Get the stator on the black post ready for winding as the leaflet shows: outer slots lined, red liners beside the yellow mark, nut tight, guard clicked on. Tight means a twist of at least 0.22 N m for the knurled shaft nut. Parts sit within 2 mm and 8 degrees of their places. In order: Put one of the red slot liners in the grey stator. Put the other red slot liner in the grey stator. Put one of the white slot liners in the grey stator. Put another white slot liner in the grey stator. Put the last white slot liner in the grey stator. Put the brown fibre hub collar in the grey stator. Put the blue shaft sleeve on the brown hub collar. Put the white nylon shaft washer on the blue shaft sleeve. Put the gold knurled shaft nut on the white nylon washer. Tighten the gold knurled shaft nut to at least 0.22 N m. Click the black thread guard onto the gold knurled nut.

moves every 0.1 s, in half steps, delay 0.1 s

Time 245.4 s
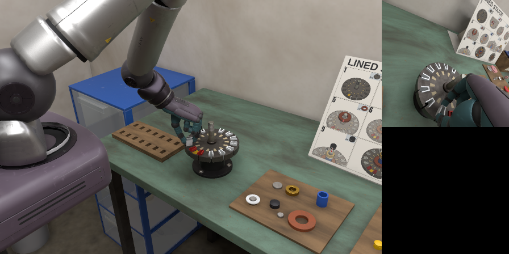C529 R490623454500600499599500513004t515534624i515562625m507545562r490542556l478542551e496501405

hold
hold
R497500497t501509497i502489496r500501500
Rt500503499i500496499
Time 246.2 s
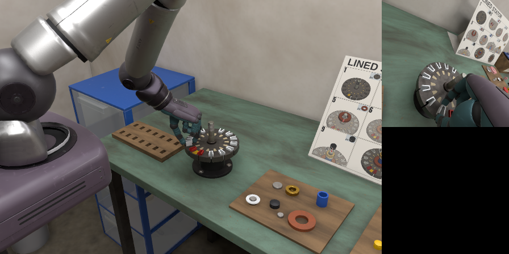C529 R490623454502600499599499514008t515532624i515565625m507545562r490542556l478542551e495502406

R532464451500494500500t500494500i500503500m500499506r500499504l501497503
R551470422500490500500m499501507r500499507l500499504
R567480400501486502500m499500506l500499503
R577486390501484502500m500500505r500500503e494458379
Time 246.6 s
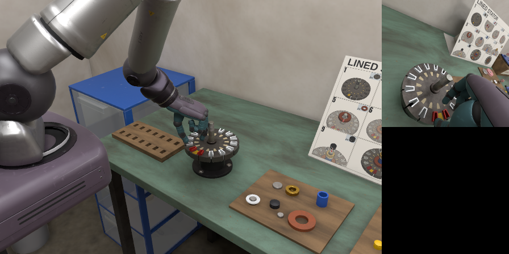C529 R495618446502600499598499518016t515526624i515569625m506544569r490540561l478540555e495496397

R584492389500484500500m500499504r500500502l500500502e492466377
R588498390500484500500m500500502r500500502l501500502e492476380
R592504395500484500500r500500502e490484387
R596508397500484500500m500500501r500500502l501500502e491494392
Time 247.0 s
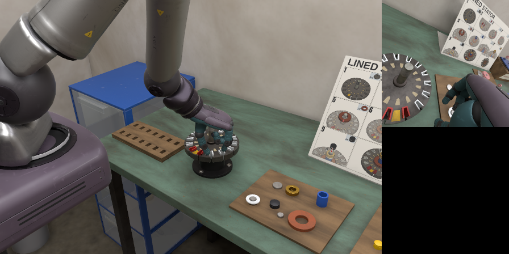C529 R507617431501600500597499525016t515526624i515569625m506543573r490540564l478539557e494490378

R600512401500484500500l500500502
R604514403500484500500
R606518409500484500500
R607520416500484500500
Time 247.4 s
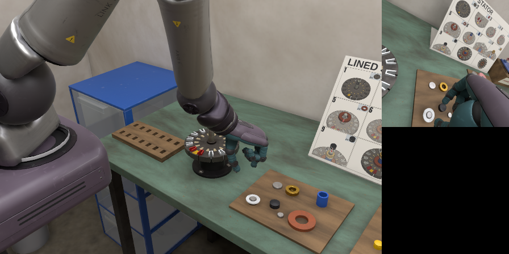C529 R525619414501600500594499535016t515526624i515569625m506543574r490540566l478539559e493489362

R605526423500484500500
R603534430500484500500
R597544438502486499500
R585552448502490499500
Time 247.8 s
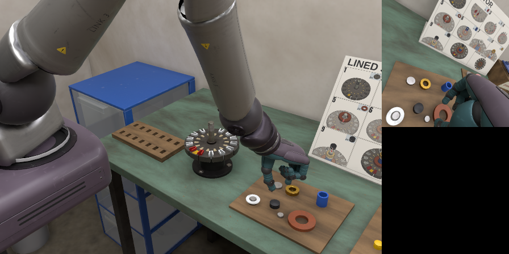C529 R543624402500600500590500544016t515526624i515569625m506543574r490540566l478539559e494494351

R561552464502494499500
R539546477
R518532490
R506518495e508524488
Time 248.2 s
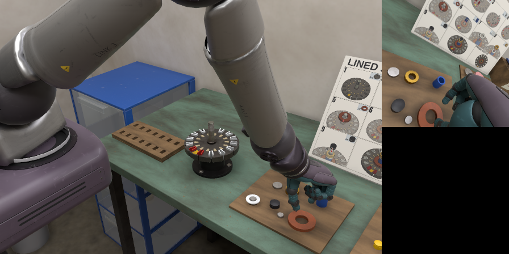C529 R552631396500600500588500547016t515526624i515569625m506543574r490540566l478539559e499505345

Re503512492
R499502498
hold
hold
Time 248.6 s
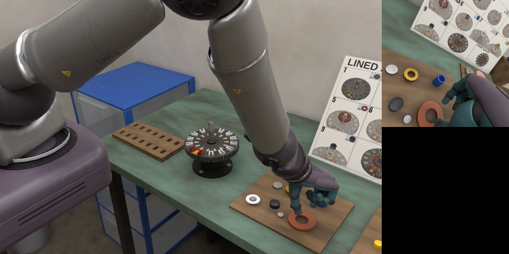C529 R554634395501600501588499547016t515526624i515569625m506543574r490540566l478539559e500508343

hold
hold
hold
hold
R496496501
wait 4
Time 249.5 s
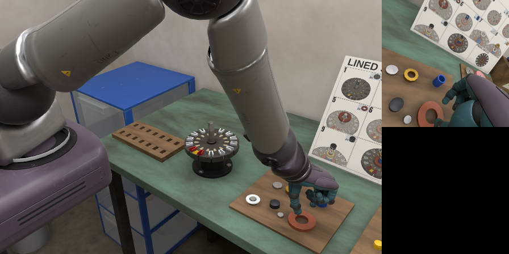C529 R553634395501600501588499547016t515526624i515569625m506543574r490540566l478539559e500507343

Rt500499501i500501501m500500501
Rt500491502i501511502m499501511
Rt500478502i502520502m498515535
Rt500469499i505528499m499537546
Rt500471497i506526497m499558538
Ri506517497m502549517
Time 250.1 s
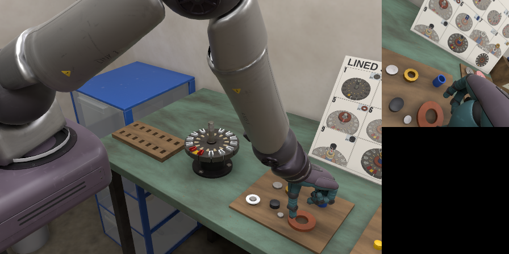C529 R553634395501600501588499547051t515506626i517589628m505555608r490540566l478539559e500507343

Ri504508498m502527502
Rm501511499
hold
R497504500t500511501i500490501m500489500
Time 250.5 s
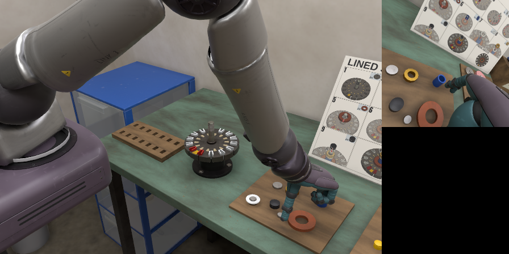C529 R553634395501600501588499547096t515488623i524605624m506604625r490540566l478539559e500507343

R493520501i500488501m500487500
R490532501t500513501i500487500m500488500
R490536501t500504501i500499500m500500501
R493532501t500503500i500499500m500497500
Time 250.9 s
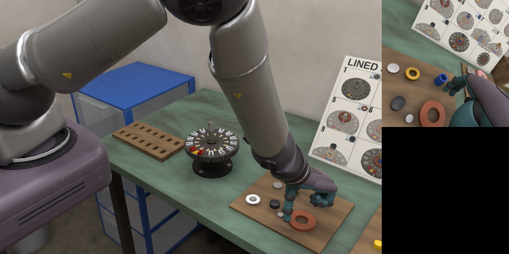C529 R553636395501600501588499547079t515499624i524593626m506593625r490540566l478539559e501510342

R496528501t500504500i500498500
R497526500t500510500i500493500m500494499r500500498l501500498
R497522500t500500499i500499500m500499500r500499500l501500500
R497516500t500498500i500501500r500500501
